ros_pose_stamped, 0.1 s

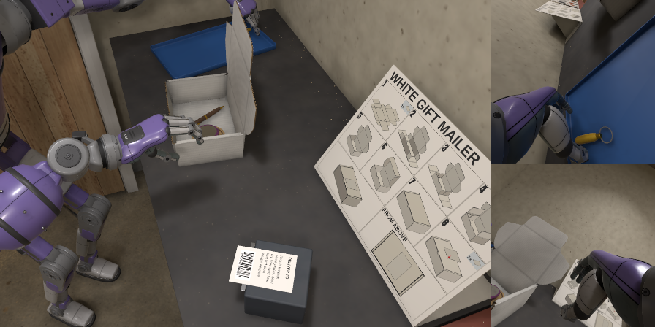R 534 -11 991, 52 47 -71, 52 48 70, 52, tips 15 13 124, 21 81 125, 4 80 126, -13 81 121. L 460 685 853, 15 29 -95, -89 46 0, 49, tips 15 -3 124, 15 -91 125, 6 -44 74, -10 -40 66. Base. Camera 838 -572 1615, -20 65 -74, 96 29 0
right_pose: {position: {x: 0.5342, y: -0.0111, z: 0.9912}, orientation: {x: 0.373, y: 0.846, z: 0.348, w: 0.155}}
right_gripper: {position: 0.0524}
right_thumb: {thumb_x: 0.0149, thumb_y: 0.0131, thumb_z: 0.1242}
right_index: {index_x: 0.0208, index_y: 0.0805, index_z: 0.1251}
right_middle: {middle_x: 0.0038, middle_y: 0.0804, middle_z: 0.1257}
right_ring: {ring_x: -0.0126, ring_y: 0.0809, ring_z: 0.1215}
left_pose: {position: {x: 0.4598, y: 0.6849, z: 0.8529}, orientation: {x: -0.510, y: 0.844, z: 0.087, w: 0.140}}
left_gripper: {position: 0.0494}
left_thumb: {thumb_x: 0.0153, thumb_y: -0.0027, thumb_z: 0.1242}
left_index: {index_x: 0.0148, index_y: -0.0907, index_z: 0.1253}
left_middle: {middle_x: 0.0058, middle_y: -0.0436, middle_z: 0.0744}
left_ring: {ring_x: -0.0100, ring_y: -0.0404, ring_z: 0.0661}
base: {forward: 0.0000, left: 0.0000, turn_left: 0.000}

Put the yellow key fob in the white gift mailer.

right_gripper: {position: 0.0526}
right_thumb: {thumb_x: 0.0148, thumb_y: 0.0133, thumb_z: 0.1242}
right_index: {index_x: 0.0208, index_y: 0.0807, index_z: 0.1251}
right_ring: {ring_x: -0.0126, ring_y: 0.0812, ring_z: 0.1214}
left_pose: {position: {x: 0.4462, y: 0.6985, z: 0.8659}, orientation: {x: -0.510, y: 0.844, z: 0.086, w: 0.140}}
left_thumb: {thumb_x: 0.0153, thumb_y: -0.0025, thumb_z: 0.1242}
left_index: {index_x: 0.0146, index_y: -0.0908, index_z: 0.1249}
left_middle: {middle_x: 0.0057, middle_y: -0.0436, middle_z: 0.0745}
left_ring: {ring_x: -0.0101, ring_y: -0.0404, ring_z: 0.0662}
base: {forward: -0.0001, left: 0.0000, turn_left: 0.000}
